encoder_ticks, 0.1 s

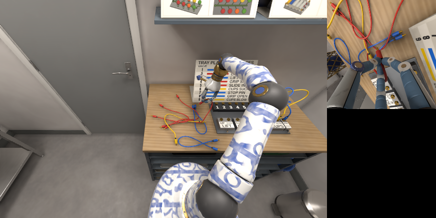R joints 40 55 48 67 -26 80 62, 590 -105 142, -11 22 -97, 48 -84 -24, 5, tips 0 -9 148, 7 5 147, -12 4 148. Torso joints 593. Base. Head 0 50. Camera 17 151 733, 64 0 -77, 0 -100 0
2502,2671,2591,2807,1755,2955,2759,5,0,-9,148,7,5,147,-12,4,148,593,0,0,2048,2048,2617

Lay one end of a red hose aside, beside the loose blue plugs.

2489,2685,2597,2776,1723,3000,2637,0,0,-8,147,-2,2,142,-5,3,145,593,0,0,2048,2048,2617
